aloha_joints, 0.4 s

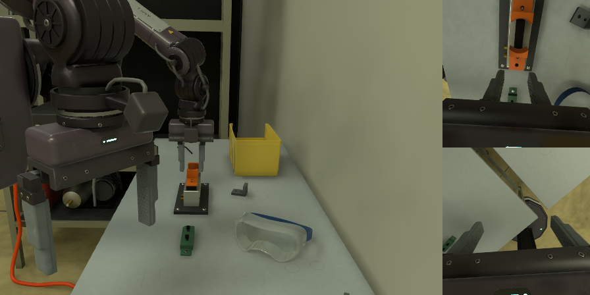R joints 142 -1 -123 94 -51 49 -172, 441 48 254, 0 0 -100, 0 -100 0, 110. L joints 44 146 -78 130 -53 18 34, 128 524 121, 0 0 -100, 77 64 0, 38. Torso joints 705. Base. Camera 751 -150 460, -59 75 -30, 78 62 2
[0.766, 2.553, -1.353, 2.277, -0.926, 0.307, 0.597, 0.34, 2.480, -0.024, -2.153, 1.645, -0.885, 0.864, -3.009, 1.00, 0.705, 0.000, 0.000, 0.000]

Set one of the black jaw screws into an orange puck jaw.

[0.837, 2.434, -1.252, 2.393, -1.037, 0.220, 0.804, 0.32, 2.481, -0.025, -2.152, 1.644, -0.886, 0.866, -3.010, 1.00, 0.704, 0.000, 0.000, 0.000]
